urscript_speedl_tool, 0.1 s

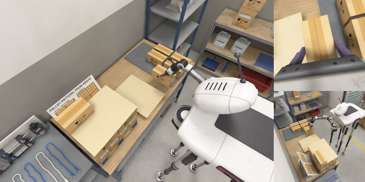R 250 1022 898, -43 83 37, 64 -1 77, 95. Base. Camera 2081, 0 83 56, 100 0 0

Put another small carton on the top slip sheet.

speedl(in_tool([0.068, -0.207, -0.113, 0.00, 0.00, 0.00]), a=5)
rq_move(46)
set_base([0.000, 0.000, 0.00])
